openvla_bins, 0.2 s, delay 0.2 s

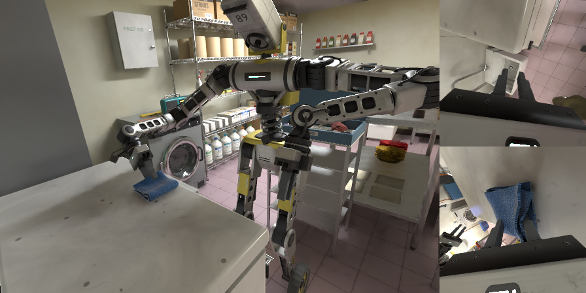R -253 121 819, 55 81 -21, -49 51 71, 39. L 170 128 574, -23 97 2, 64 13 76, 22. Base. Camera 1266, -6 -94 -34

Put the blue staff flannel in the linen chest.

121 122 132 141 123 140 92 128 128 128 128 128 128 50 128 128 128
